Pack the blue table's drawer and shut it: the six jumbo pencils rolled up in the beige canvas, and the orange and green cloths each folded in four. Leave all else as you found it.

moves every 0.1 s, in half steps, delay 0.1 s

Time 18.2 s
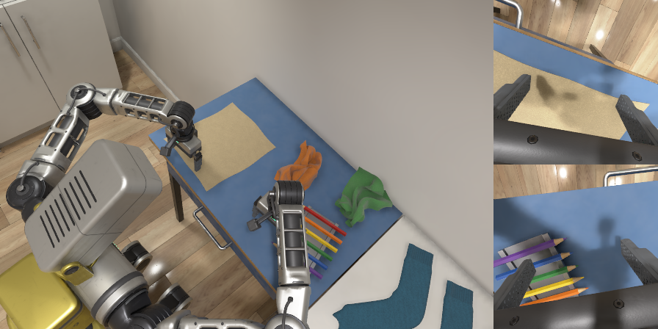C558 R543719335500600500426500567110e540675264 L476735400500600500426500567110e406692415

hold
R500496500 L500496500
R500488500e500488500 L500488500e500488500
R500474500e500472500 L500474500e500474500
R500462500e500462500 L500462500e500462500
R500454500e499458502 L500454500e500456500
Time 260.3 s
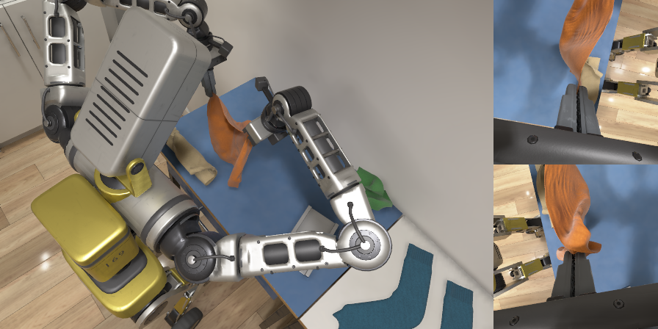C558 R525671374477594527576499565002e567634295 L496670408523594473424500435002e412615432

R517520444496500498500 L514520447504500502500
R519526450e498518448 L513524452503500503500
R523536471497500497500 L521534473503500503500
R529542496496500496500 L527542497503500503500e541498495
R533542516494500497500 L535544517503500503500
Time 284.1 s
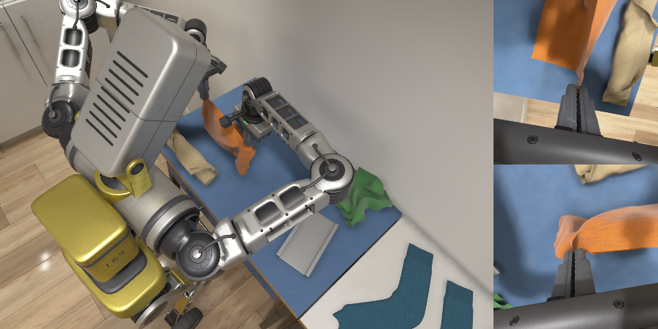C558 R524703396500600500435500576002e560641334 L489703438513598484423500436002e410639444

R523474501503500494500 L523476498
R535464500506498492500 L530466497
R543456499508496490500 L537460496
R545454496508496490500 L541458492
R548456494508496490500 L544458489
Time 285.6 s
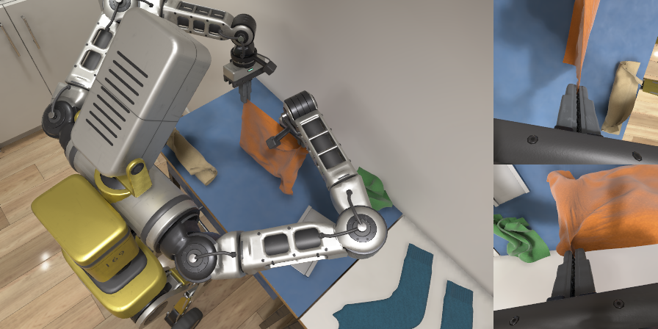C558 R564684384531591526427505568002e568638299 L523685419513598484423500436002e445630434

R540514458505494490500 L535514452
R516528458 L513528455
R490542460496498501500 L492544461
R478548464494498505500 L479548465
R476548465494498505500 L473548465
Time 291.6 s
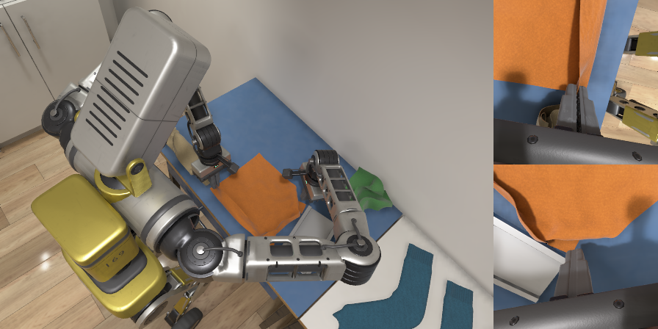C558 R573734368500600500482500598000e572657299 L502736376513598484423500436002e459637429

R506532497500512500500 Le503494494
R503528500
R500524500
R500518500
R500510500
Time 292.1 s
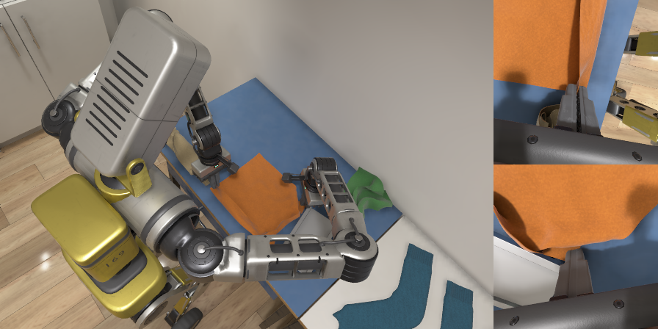C558 R574741367500600500487500599000e572659301 L502736376513598484423500436002e459636428

R500506500
hold
hold
R503504503 L501500501
R507504507 L503500503501500499500
R513504515 L504502504
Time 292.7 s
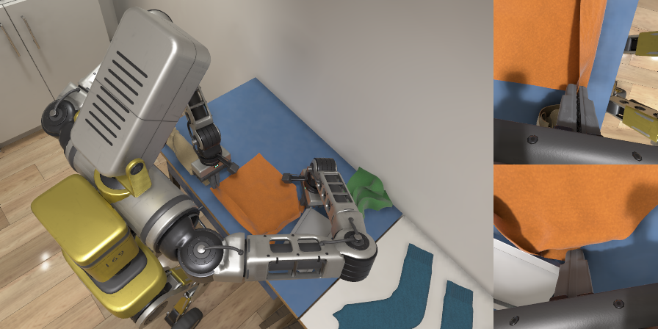C558 R574742368500600500487500599000e572659302 L502736376514598484423501436002e459636428

R519504521 L505502506503500497500
R522504521 L507502507504498496500
R523504522 L507500507504500496500
R523504522 L508500509503500497500
R522504524 L509502513503500494500
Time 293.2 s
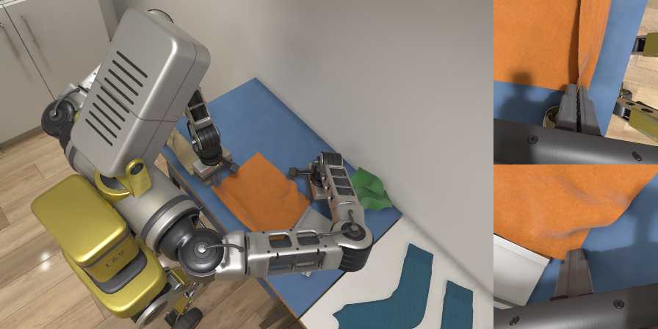C558 R579742373500600500487500599000e572660306 L503736378517598487424505436002e460635428

R524504524 L509502516503500494500
R524504524 L509502516504500496500
R523504522 L510502520506500495500
R522504524 L512504525506500492500
R523504525 L509504527506500492500
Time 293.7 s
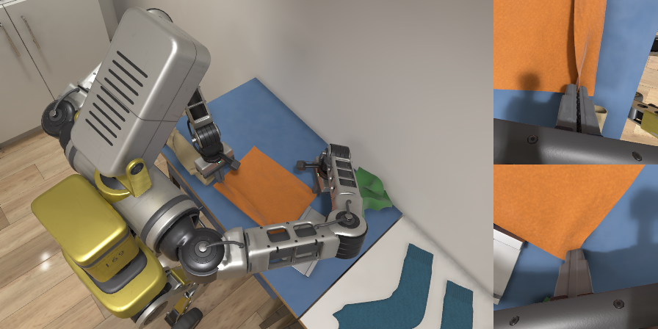C558 R586742380500600500487500599000e571662315 L506737383523597492424513436002e459635428

R523504525 L507504529506500495500e488510514
R522504524 L502504528506500495500e482514519
R519504526 L496508528506500492500e478518523
R516504526 L492508527506500492500e473526527
R512504525 L490508525506500495500e472530528
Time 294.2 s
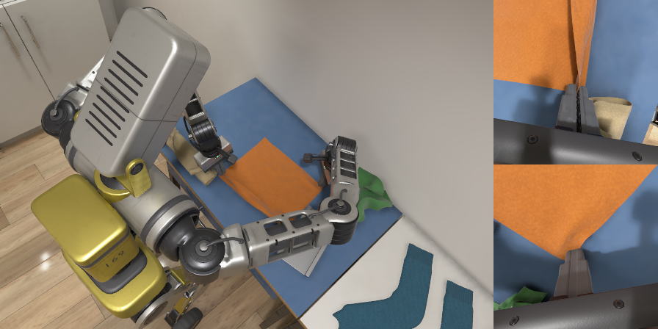C558 R592742387500600500487500599000e568664323 L506738391529596498425521437002e453640434

R508504517 L492506518504500496500e478522520
R504504510 L495504513e487508509
L497502506501500499500e494500503
hold
hold
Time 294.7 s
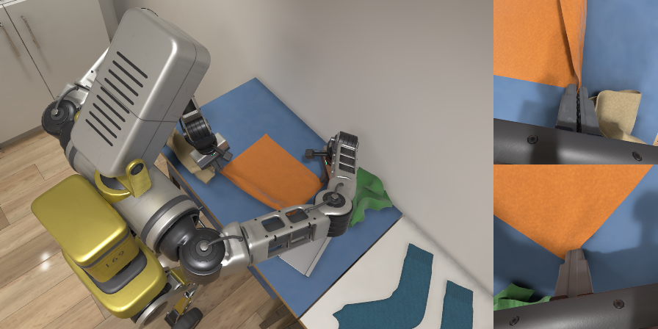C558 R593742390500600500487500599000e567665326 L505739394532595500426524438002e450642437

hold
R500492500 L500500500500500500505
R497480500500498500510 L500500500500500500511
R486468491500492500507 L500498500
R473462482500486500503 L500494500
R461468476500480500500 L498478504
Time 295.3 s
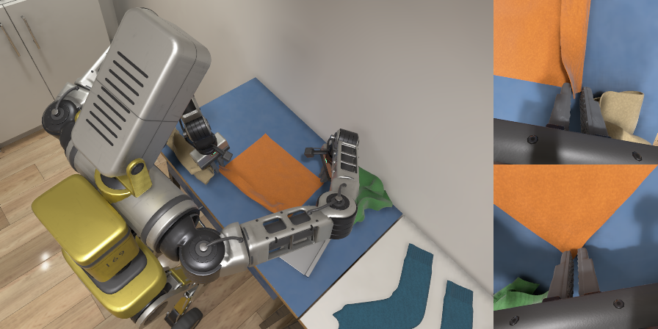C558 R590736388500600500482500598012e569661322 L505738394532595500426524437013e450642437

R453478472500476500507 L497464508499500501506
R449484471500476500500 L505462517498498504500
R450484469499474501507 L514468525498496507503
R450482469499474501500 L521476532497496511500
R449482471499474501507 L525482534495496513503
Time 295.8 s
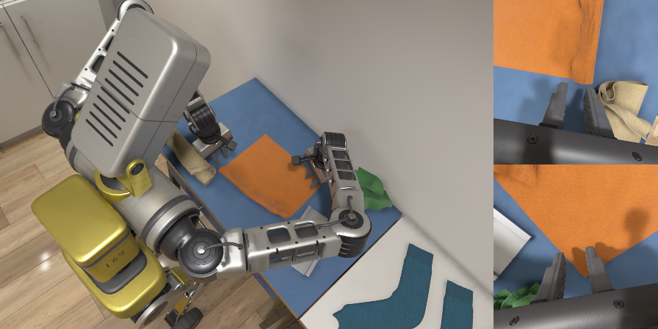C558 R576730380500600500459500591026e571656310 L507730399526596499426519435022e446635436

R450482469500476500500e503482470 L525484534495496513500e506498497
R450484469500476500507 L525484534495496513503
R450482469500474503500 L525484534497496511500
R450484469499474501507 L524484532497496511503
R450482469500474500500 L527482532495496513500
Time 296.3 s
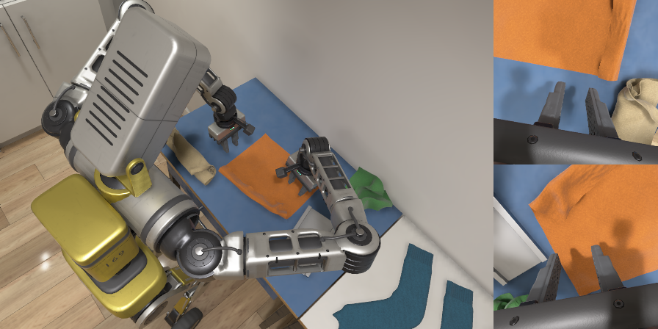C558 R562725371500600500438500578047e572653302 L514725409515599495427508432031e447637436

R452482471500476500503 L525484531495496513500
R461488478499482501500 L520488525498496510500
R475492485499488501500 L512492516498498507500
R488496492 L507498507
R496498498500498500500 L503500503
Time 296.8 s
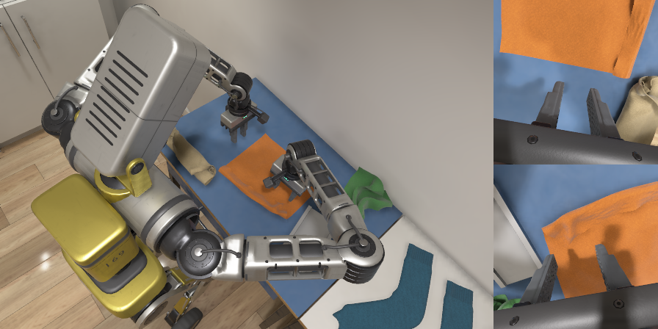C558 R553722366500600500427500568050e572652298 L519722414507599492428499430031e451639435

hold
hold
R506506500499514501500 L501504499
R510510499500530500497 L503508497503498500500
R513510499500534500500e500498497 L503510497
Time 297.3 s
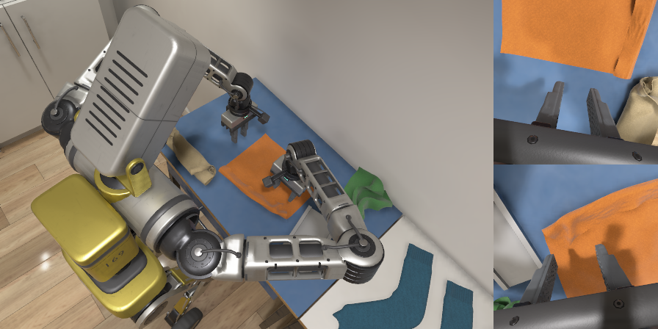C558 R554723366500600500434500575047e572652298 L519723414507600493429500430031e451640435

R513510499500534500500 L503510494501498501500
R511510501500534500500 L503510494
R513510499500534500497 L504510496503500503500
R513508499500534500500 L504510496
R513510499500532500500 L502510496501498501500
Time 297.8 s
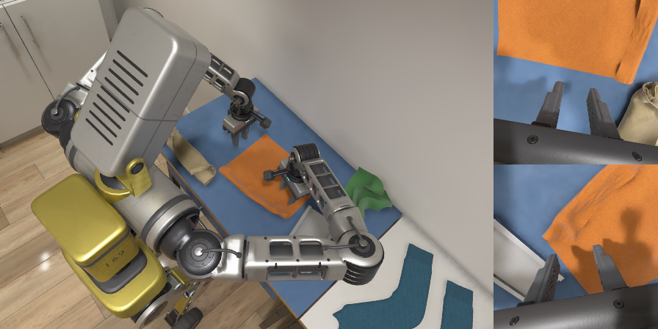C558 R558726366500600500462500593044e572653298 L520726413505600495429500429031e454641434

R513510499500532500500 L502510496501498501500
R513510499500534500497 L503510494
R513510499500534500500 L504510496501498501500
R511510501500534500500 L503510497501498501500
R511508501501534499500e500498497 L503510497501500501500
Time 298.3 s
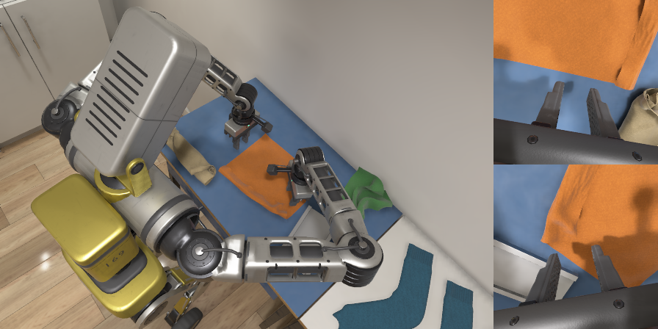C558 R561729366500600500494500600041e572654297 L521728412504600496431500428031e457642433

R513508499501532499497e499494501 L503508494501500501500
R513508499500532500500 L503508494501498501500
R511510501500534500500 L504510496501498501500
R511510501500534500500 L503510497503500503500
R513510499500534500497 L502510496e513498491
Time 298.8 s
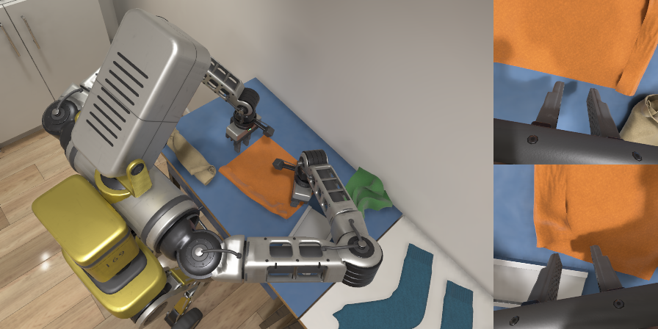C558 R565731366500600500526500596038e572654297 L522731411502600498431500428031e459643431

R513510499500534500500 L503510494501498501500
R513510499500532500500 L504508496
R513510499500532500500 L503510494501498501500
R513508499500534500497 L502510496
R513508499500534500500 L503510497501500501500
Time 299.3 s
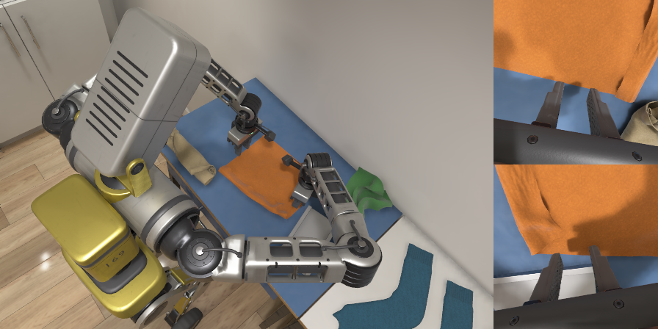C558 R568734365500600500556500583032e572656297 L523734409501600499432500427031e462644429

R511512501500530500500 L503510497501500501500
R506518500500518500500 L503516497
R500522500 L501524499
R500524500 L500524500
R500522500 L500520500
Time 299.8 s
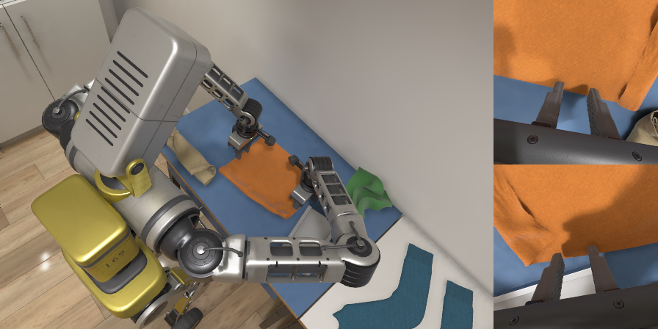C558 R570739365500600500567500574032e572658298 L523739409500600500432500427031e464647428

R500516500 L500516500
R500512500 L500514500
R500510500 L500512500
R500508500 L500508500
R500506500
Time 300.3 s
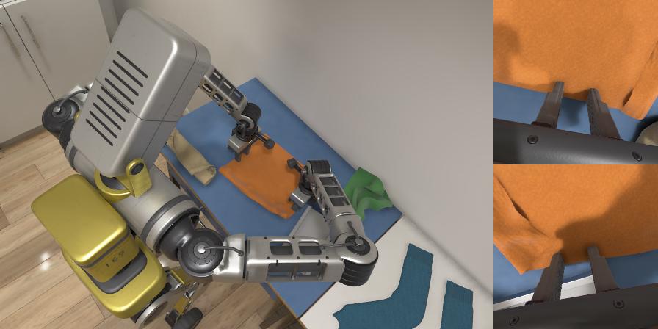C558 R570742365500600500567500574032e572659299 L523742409500600500432500426031e465649428

L500506500501500501500
R500506500500500500500
hold
R500506500500500500494 L500506500500500500495
hold
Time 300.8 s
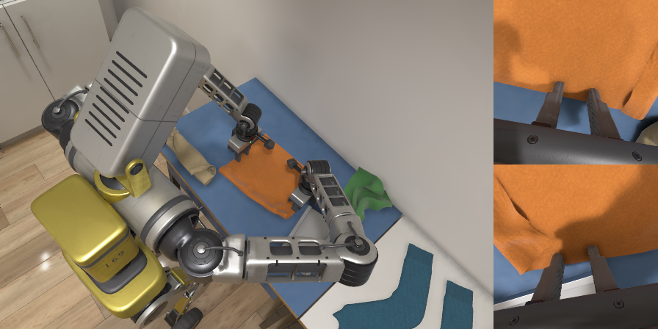C558 R570742366500600500567500574030e572659299 L523742409500600500432500426031e465649428

hold
hold
R501506499500500500495 L500506500500500500496
hold
hold
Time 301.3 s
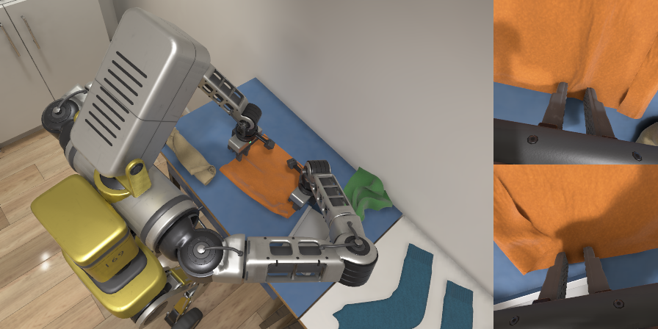C558 R569742366500600500567500574021e572659299 L523742409500600500432500426022e465649428

R500506500500500500495 L500506500500500500494
hold
hold
R501506499500500500496 L499506501500500500496
hold
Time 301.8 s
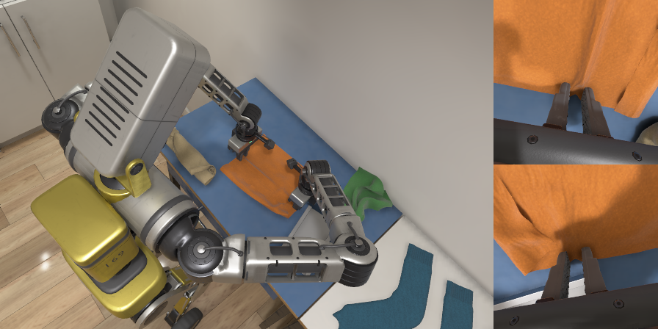C558 R569742366500600500567499574013e572659299 L523742409500600500432500426013e465649428

hold
R501506499499500501496 L500506500500500500496
hold
hold
R500506500500500500497 L499506501499500501497
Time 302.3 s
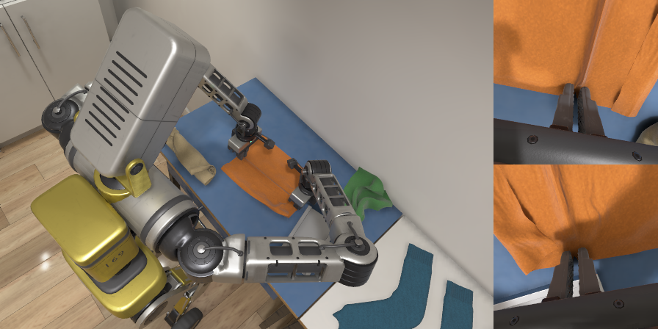C558 R570742366500600500567500574008e572660299 L523742409501600500432501426008e465649428

hold
R501506499500500500506 L499506501500500500506
hold
R501506499500500500495 L499506499501500501495
hold
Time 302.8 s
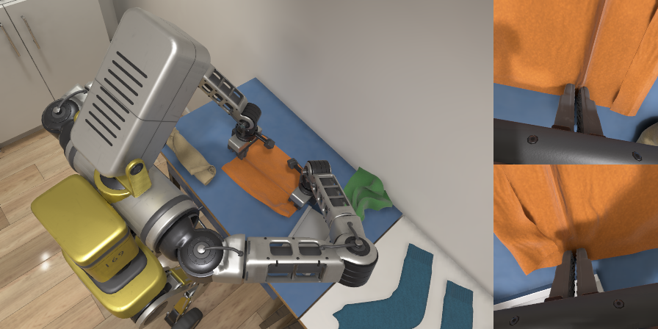C558 R570742366500600501567500574000e572660299 L523742409500600500433501426001e465649428

hold
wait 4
R499500499
R499494499497500500510
R500486503499500499509
R497482506500500500513
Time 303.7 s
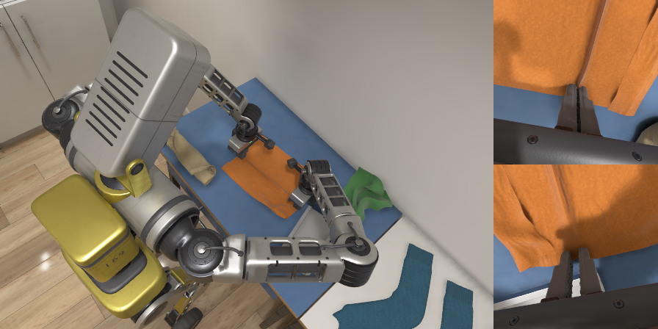C558 R569741365500600500568500574010e572659299 L523742409500600501433501426001e465649428

R493486507
R491492508500500500521
R488498514
R487504515
R488510511
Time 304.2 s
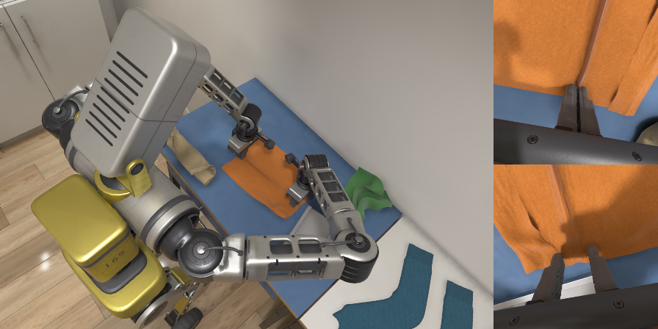C558 R567738368500600500567500574031e572658301 L523742409500600501433501426001e465649428

R491514508
R494516505
R500514503
R503510500
R500508500
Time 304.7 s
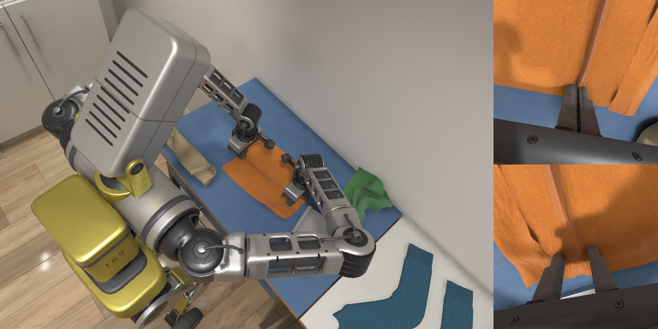C558 R565742370500600500568500574031e572660303 L523742409500600501433501426001e465649428

hold
hold
R501506499500500500495
hold
hold
hold
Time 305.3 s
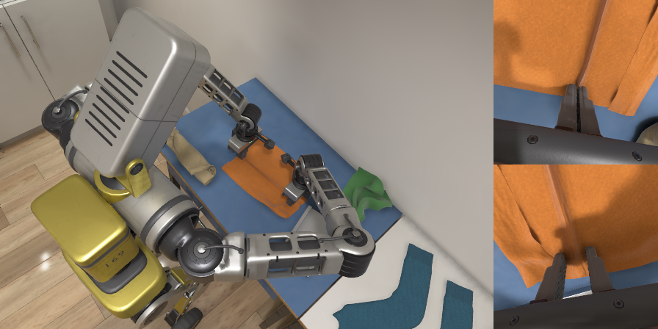C558 R565742370500600500567500574026e572660303 L523742409500600501433501426001e465649428

R500506500501500501495
hold
hold
R501506499500500500496
hold
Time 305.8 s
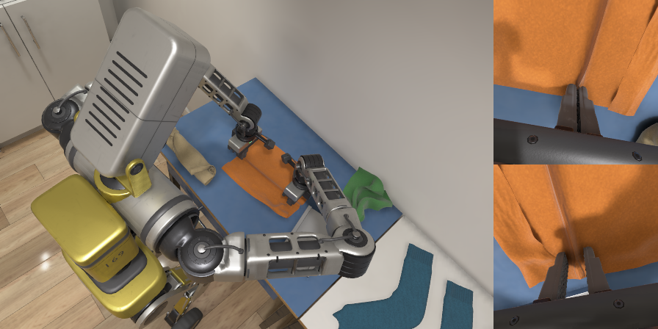C558 R565742370500600500567500574018e572660303 L523742409500600501433501426001e465649428

R501506499500500500495
hold
R503506500501500499496
hold
hold
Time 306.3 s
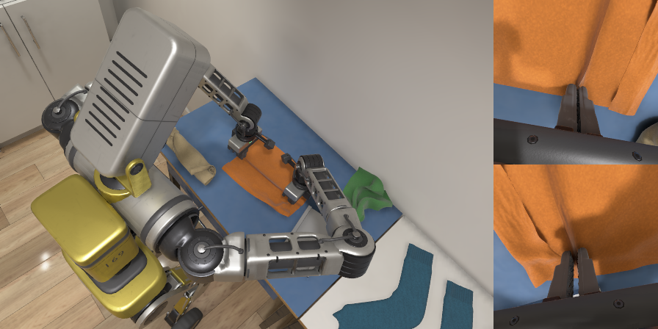C558 R565742370500600500567500574008e572660303 L523742409500600501433501426001e465649428

R501506499500500500497
hold
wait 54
R500502500 L497500500
R500494500 L497494500497500500500
R500480500503500503500 L500480500497500497500
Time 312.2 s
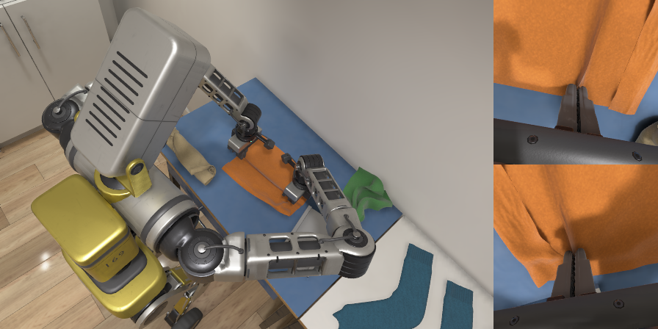C558 R565741370500600500567500574002e572660303 L523741409500600500433500426001e464649428

R500468500e501484486 L500466500497500497500
R497460500503500503500e499476487 L499458501497500497500
R497454503504500504500 L497456503496500496500
R497452503503500506500 L496454504496500496500
R494452503504500504500 L496450504497500497500
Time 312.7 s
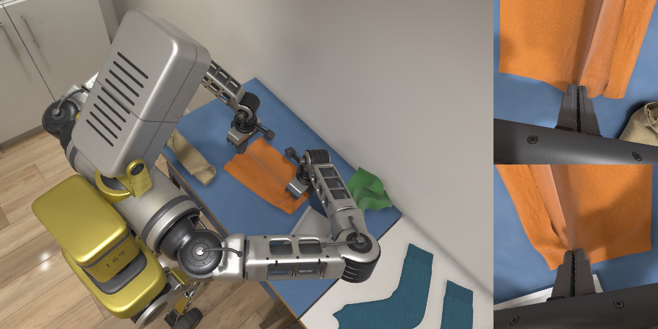C558 R565730370496600504567500574002e572655299 L522730409504600497433500426001e459643431

R490456504503500503500 L490454504497500497500
R486456505503500503500 L486456502497500497500e473470509
R483456505503500503500 L483456505497500497500e473472509
R481458506 L481458506497500497500e468474510
R480460508500500503500 L477460505
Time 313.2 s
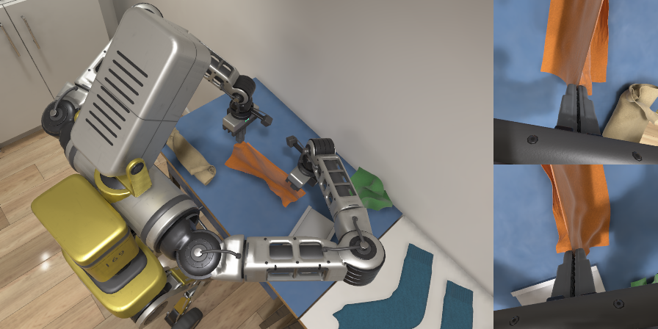C558 R561719371494600506567499574002e572651297 L519718410507600495433501426001e453636433

R477460507501500504500 L476460506497500500500
R474460507 L474462507499500499500
R471462507501500501500 L473462509499500499500
R470464509 L468464510
R470468509 L468468510499500499500
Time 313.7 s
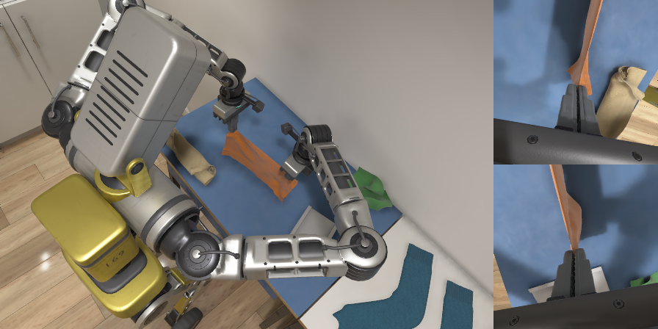C558 R554707373492599508568500574002e571647298 L512707412508599493433500426001e443630436

R470472509501500501500 L470472509
R473476509 L474476507
R480484505 L483484505
R489492502 L487492504
R496496501
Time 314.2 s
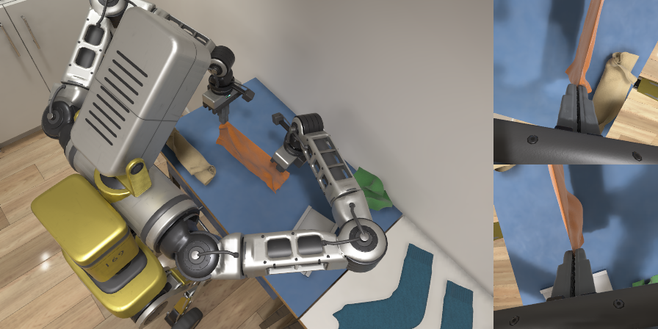C558 R547701375491599508568500574002e570644301 L505701414509599492433501426001e433627437

hold
hold
hold
hold
hold
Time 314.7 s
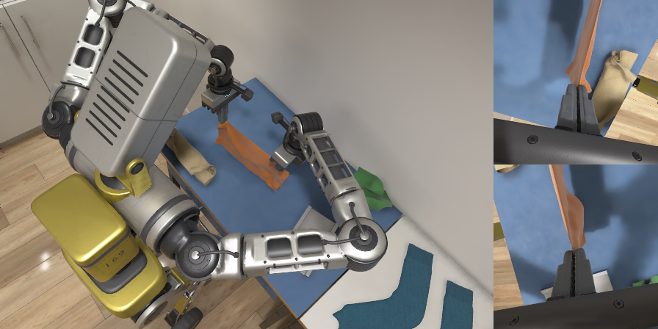C558 R547701375491599508568500574002e570643301 L504701414509599492433500426001e433627437

hold
hold
hold
hold
hold
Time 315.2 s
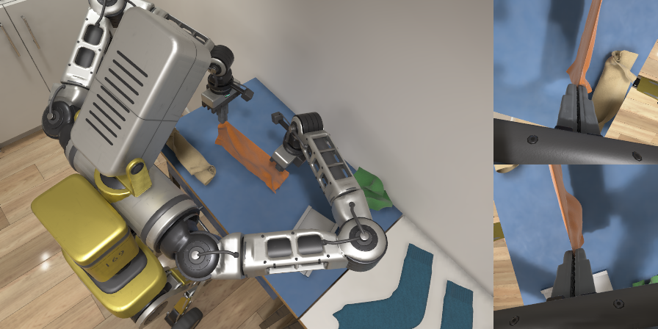C558 R547701375491599508568500574002e570643301 L505701414509599492433500426001e433627437

hold
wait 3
R496502496 L496500496
R491504490 L491502490
R482508481 L482508481
R478516476 L477516475
